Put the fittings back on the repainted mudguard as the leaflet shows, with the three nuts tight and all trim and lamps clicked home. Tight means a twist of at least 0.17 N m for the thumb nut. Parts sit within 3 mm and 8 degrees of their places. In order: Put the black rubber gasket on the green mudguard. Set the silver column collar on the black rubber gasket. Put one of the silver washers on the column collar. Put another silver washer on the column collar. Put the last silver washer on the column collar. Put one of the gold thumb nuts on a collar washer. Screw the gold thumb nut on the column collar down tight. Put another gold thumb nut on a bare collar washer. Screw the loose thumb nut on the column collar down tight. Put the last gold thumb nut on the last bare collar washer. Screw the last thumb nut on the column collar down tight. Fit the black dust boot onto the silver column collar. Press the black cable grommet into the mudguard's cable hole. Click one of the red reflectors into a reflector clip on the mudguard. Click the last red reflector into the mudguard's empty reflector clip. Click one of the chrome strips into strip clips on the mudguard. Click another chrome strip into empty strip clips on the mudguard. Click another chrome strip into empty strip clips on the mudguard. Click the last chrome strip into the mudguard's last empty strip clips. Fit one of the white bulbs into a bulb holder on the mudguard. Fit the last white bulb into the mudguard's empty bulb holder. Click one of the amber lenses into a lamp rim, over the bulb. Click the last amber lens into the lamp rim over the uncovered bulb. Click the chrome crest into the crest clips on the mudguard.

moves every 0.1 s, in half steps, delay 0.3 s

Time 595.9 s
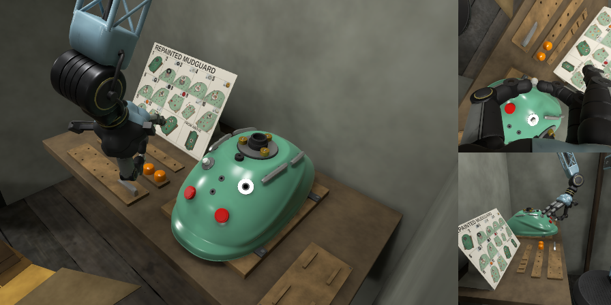C535 R459612398510585551501449586007t500483658i530599675m500514660r470600674e485445387

R596478443500478484500
R601480450500478482500
R601484458500478482500
R601488467500478484500
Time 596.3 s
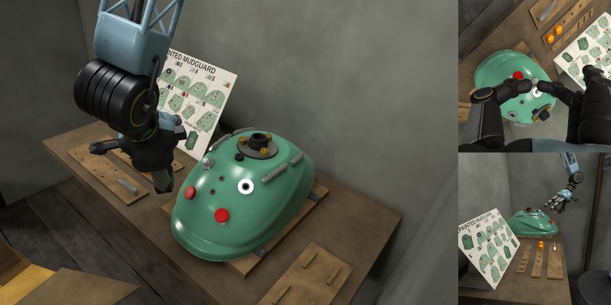C535 R478605383510582556478447582007t500483658i530599675m500514660r470600674e493439372

R599492473498478484500
R588494480497482486500e511492467
R569498486497486488500e513494466
R546504496498490490500e508504482
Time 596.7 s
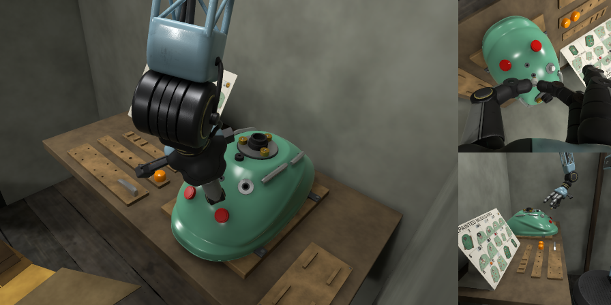C535 R500602374511580559457451576007t500483658i530599675m500514660r470600674e497434360

R524514507499494494500e505514503
R507514515
R502508508
hold
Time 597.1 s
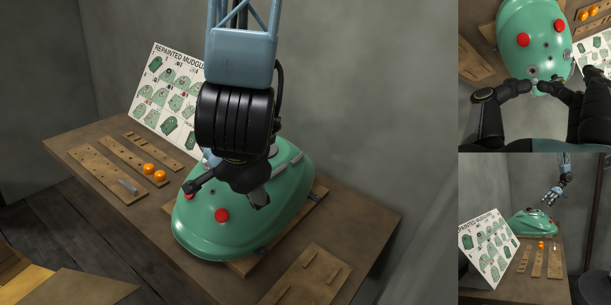C535 R515602371511580559444456570007t500483658i530599675m500514660r470600674e499433354

hold
hold
R503518512t500508495m500489494r500501499
R505534521t500509494m500486492r500500499
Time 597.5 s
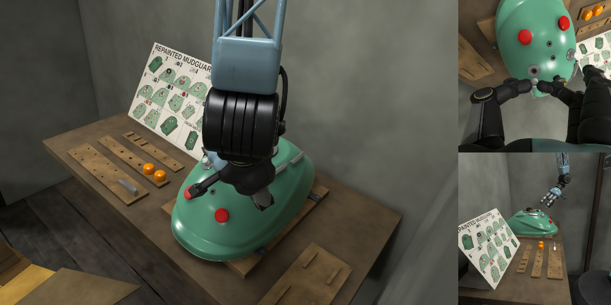C535 R516604373511580559443457570007t500483658i530599675m500514660r470600674e500435356

R505536523t500510494r500499500
R502526520m500485492r500497501
R501518514i500499500r500495502
R500512510
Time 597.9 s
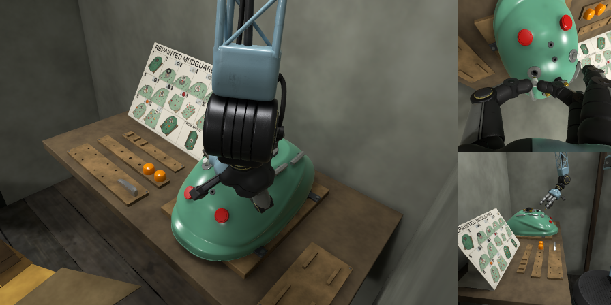C535 R517607375511580559443457570007t500483658i530599675m500514660r470600674e501439357

R497506505
R496502499i500498501
R496498501
R501496504
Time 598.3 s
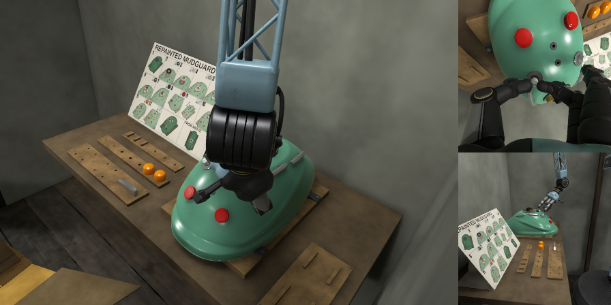C535 R518612378511580559443457570007t500484658i530598675m500514660r470596676e502443360

R505498505
R509500502
R505504497
R501506494
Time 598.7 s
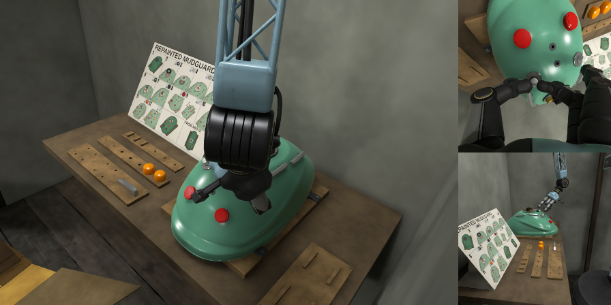C535 R517612379511580559443457570007t500484658i530596676m500514660r470595676e501443360

R497504495
R495502495
R498502498
R501500504
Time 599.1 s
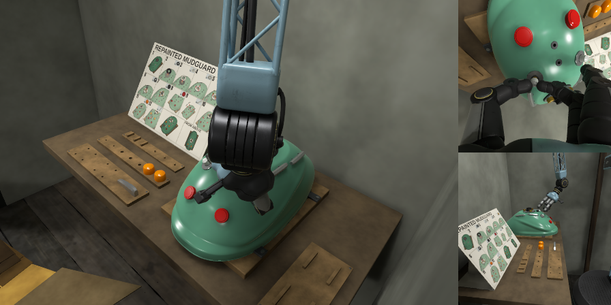C535 R518612379511580559443457570007t500484658i530596676m500514660r470595676e502444360

R503504505
R504508507
R501508506
R501506506
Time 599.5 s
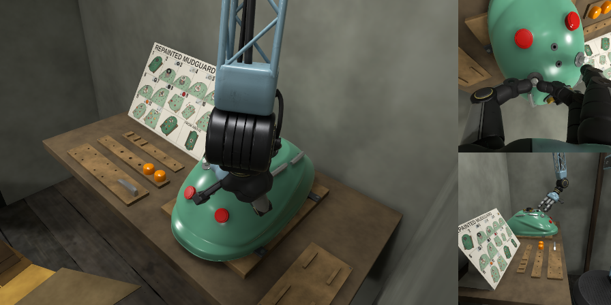C535 R518613378511580559443457570007t500484658i530596676m500514660r470595676e502444360

hold
hold
R503506503
hold
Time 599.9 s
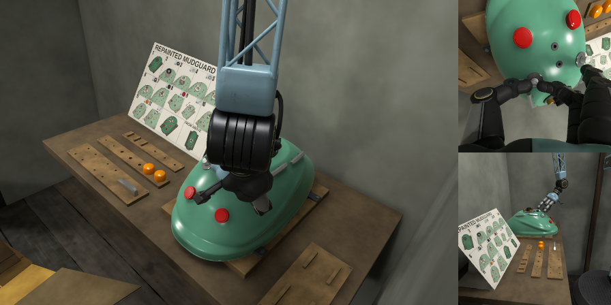C535 R518614379512580559443457570007t500484658i530596676m500514660r470595676e502445360

hold
R502502502t500507495i500499500m500488494
R502496498t500506497m500490496r500499501
R501492494t500505497i500498500m500492497
R500488492t500504497i500499500m500493497
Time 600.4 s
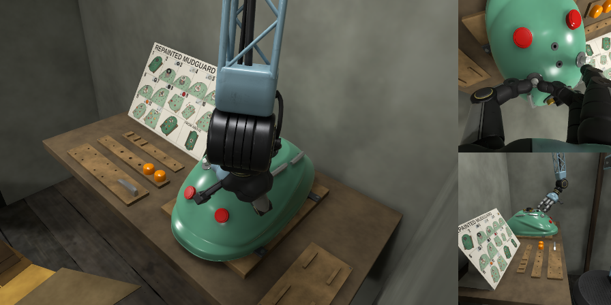C535 R518614380511580559443457570007t500484658i530596676m500515660r470595676e502445360

R497484488t500503498m500494497
R497486488t500501500i500503499m500496498r500502499
Ri500505498r500505497
Rt500499502i500530481m500501502r500530480
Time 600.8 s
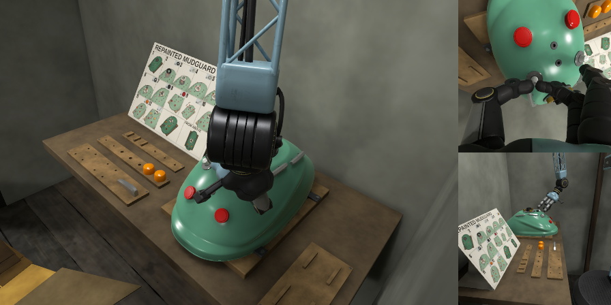C535 R518612378512580559443457570000t500487656i530594676m500510659r470594677e502444360

R498500500t500502502m500498502
Rt500503501
Rt500504500
Rt500501499i500501499m500497498r500502499
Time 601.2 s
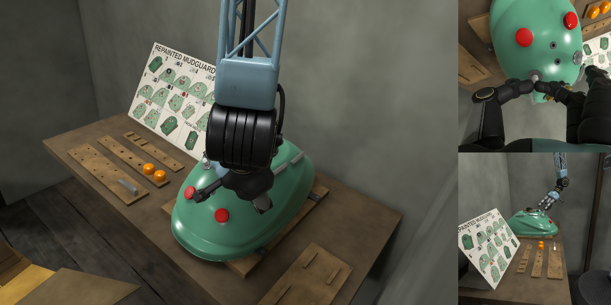C535 R518611377511580559443457570000t500487657i530611668m500509659r470610668e501442359

R496496501t500499499m500500498
R491486504497504505500t500489502i500500499m500509500
R477480516494512510500t500481501i500501499m500520500r500499500
R460478530491518514500t500479502m500523501
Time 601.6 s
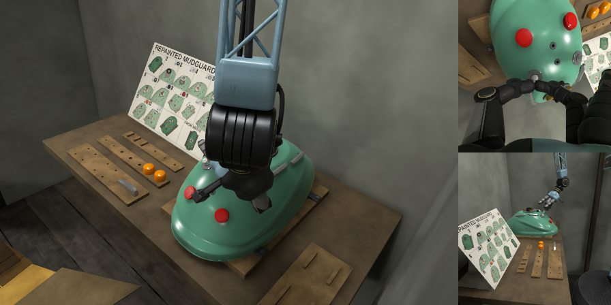C535 R517610377511580559443457570000t500488658i530623658m500508660r470625657e501442359

R449480545489524517500t500484501m500517500r500501499
R443486554488526519500r500505496
R439494557486528520500r500505496
R440500559486528520500t500498500
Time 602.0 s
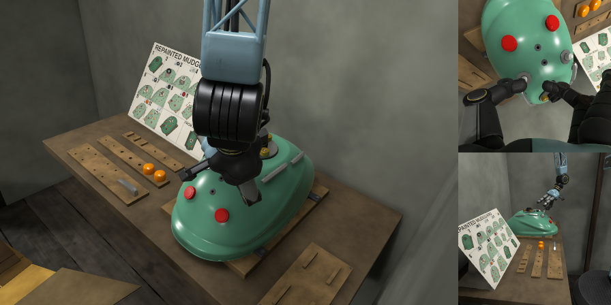C535 R511606382511584554454456577033t500471659i530624657m500527661r470620661e497436362

R440508561486528518500t500500499
R442514558486530518500
R441522557487530515500
R443528556487530513500
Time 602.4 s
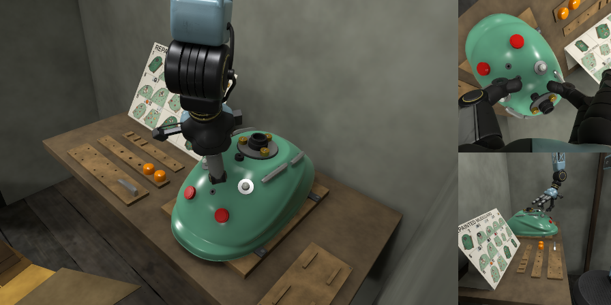C535 R498606394509590543479459589045t500465659i530624657m500533660r470624658e487429372

R445536556485530514500
R448540553487530513500
R451544548486530511500
R453546548486530509500
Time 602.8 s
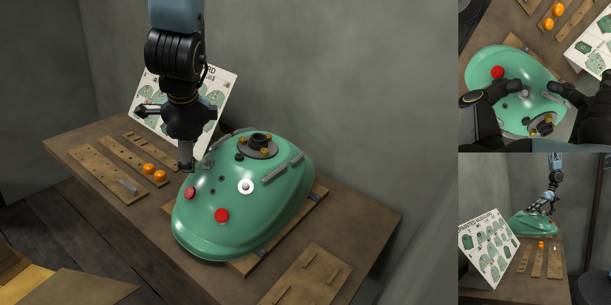C535 R485611406507595532505468595044t500465658i530624657m500533660r470623658e478430384

R451550548486532509500
R453552546486532509500
R456554543485532507500
R458558542485532506500
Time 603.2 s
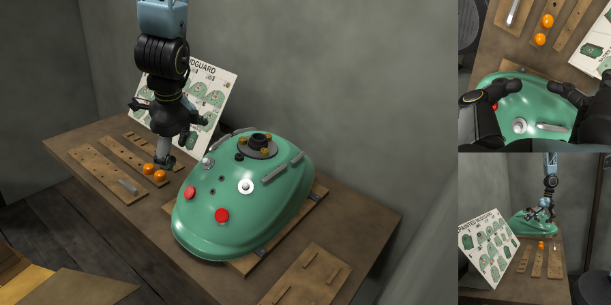C535 R474622417504598520530480593044t500465658i530624657m500533660r470623658e471437397

R460558540485530506500
R465554537487526505500
R478546528490522502500
R489538513492514502500
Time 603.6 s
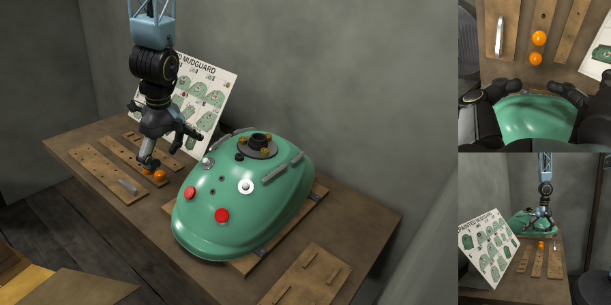C535 R464634426502600508553493584044t500465658i530624657m500533660r470623658e461448410

R495526505496508501500
hold
hold
hold
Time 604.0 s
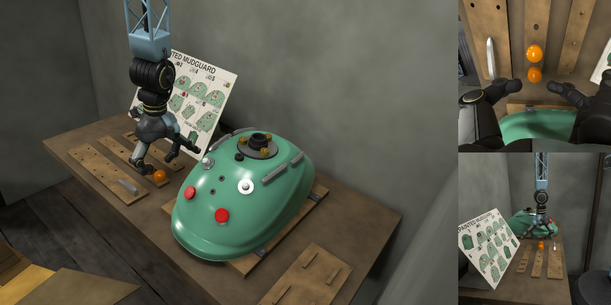C535 R460644431500600500565500576044t500465658i530624657m500533660r470623658e454459418

hold
R504526499
R506550499
R504546499
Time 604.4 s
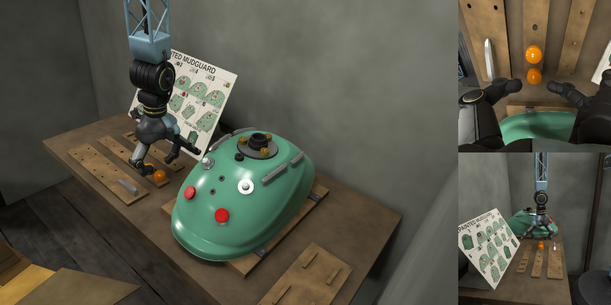C535 R460644431500600500566500575044t500465658i530624657m500533660r470623658e454460419

R500526502
R498510500
hold
R502500500
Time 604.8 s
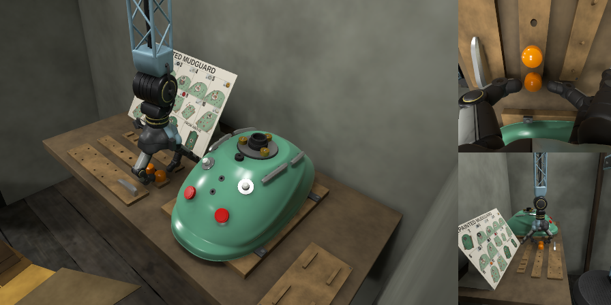C535 R461653431500600500566500575044t500465658i530624657m500533660r470623658e455468420

Rt500503500m500498500
Rt500507500m500495500
Rm500495500
Rm500495500
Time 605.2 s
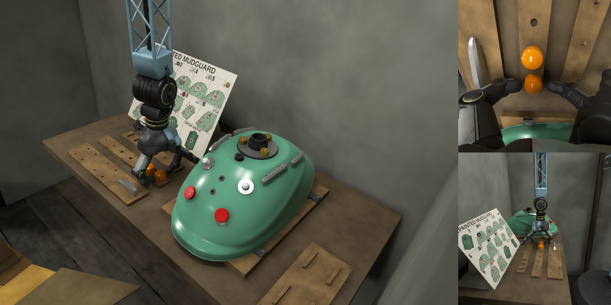C535 R461654431500600500566500575044t500465658i530624657m500533660r470623658e455469420

Rt500503500m500495500
Rt500503500m500495500
R500498500t500498499m500499499
R500488500t500500498i500499501m500497498r500500499
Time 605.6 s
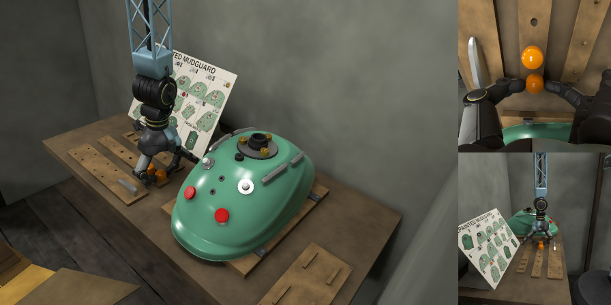C535 R461654431500600500566500575033t500471658i530624657m500527660r470623658e455469420

R500476498t500502498i500493506m500494497r500497503
R501464494506500499500t500504498m500493497r500493506
R502456489514498497500i500492506r500492506
R507438476523498495500t500505498i500492506m500493498r500491507
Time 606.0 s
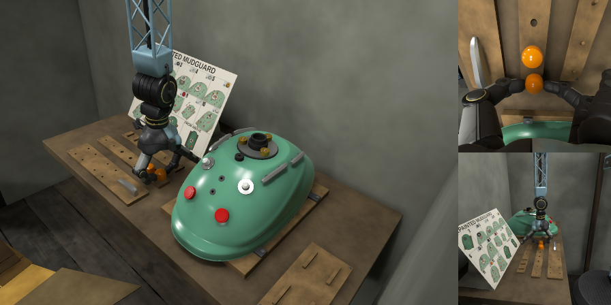C535 R461652431500600500566500575031t500471658i530624658m500525660r470622660e455468420

R513422460530500495500i500492506r500493505
R519414447530500495500i500492505r500493505
R521416440530498495500i500492505r500496503e573436416
R522418435528498496500i500492505r500496502
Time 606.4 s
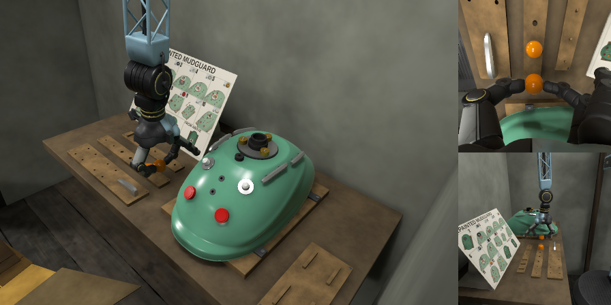C535 R462640427503599513565488575029t500472657i530614665m500524659r470613667e459458415

R525420431526498496500i500492505r500499500
R531424427524498497500i500492505
R535428426522498497500
R539432428519498496500
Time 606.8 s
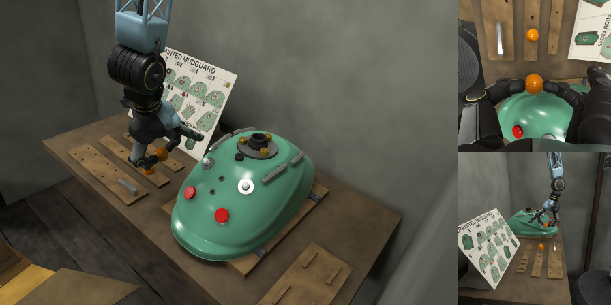C535 R467621415507594534563470572029t500472657i530605671m500524660r470606672e474443398

R543436427518498496500
R551442425514500499500
R556448424512500499500
R565456426512498497500
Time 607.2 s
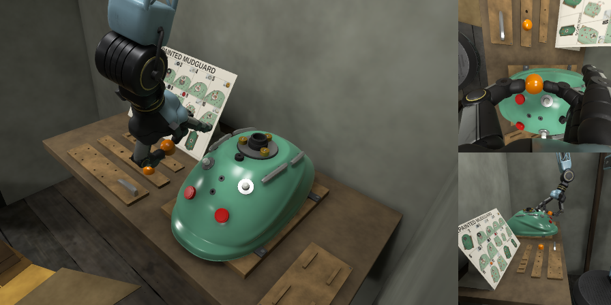C535 R474605399510587548560457567029t500472657i530598675m500524660r470602674e487432376

R572466430510498498500
R582484436508498498500e523486396
R589502443
R593520456504498499500
